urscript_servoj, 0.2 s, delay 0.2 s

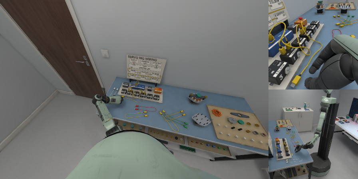R joints -27 24 69 -54 -98 144, 676 67 61, 59 -25 -77, -34 -94 5, 2, tips 19 40 149, 21 72 150, 8 52 90, -13 48 80. Torso joints 698. Base. Head -8 50. Camera 108 -9 854, 64 -9 -76, -13 -99 0
servoj([-0.4637, 0.4265, 1.2031, -0.9460, -1.7083, 2.5054])
rq_move(249)
set_thumb([0.019, 0.040, 0.149])
set_index([0.021, 0.072, 0.150])
set_middle([0.008, 0.052, 0.090])
set_ring([-0.013, 0.048, 0.080])
set_torso([0.698])
set_base([0.000, 0.000, 0.0000])
set_head([-0.1328, 0.8685])

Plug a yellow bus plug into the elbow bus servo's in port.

servoj([-0.4504, 0.2767, 1.3403, -1.1027, -1.4058, 2.0937])
rq_move(255)
set_thumb([0.020, 0.043, 0.149])
set_index([0.021, 0.067, 0.150])
set_middle([0.008, 0.053, 0.090])
set_ring([-0.013, 0.048, 0.081])
set_base([0.000, 0.000, -0.0001])
set_head([-0.1307, 0.8692])
